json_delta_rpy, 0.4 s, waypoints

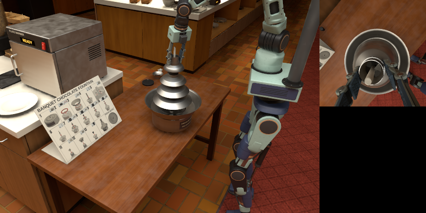R 481 106 400, 17 -18 -97, -74 -68 0, 50. Base. Camera 151 1313 923, 27 -80 -54, -95 -33 1

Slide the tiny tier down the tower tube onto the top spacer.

{"arm": {"position": {"x": 0.1, "y": 0.1, "z": -8.6}, "grip": 0.27}}
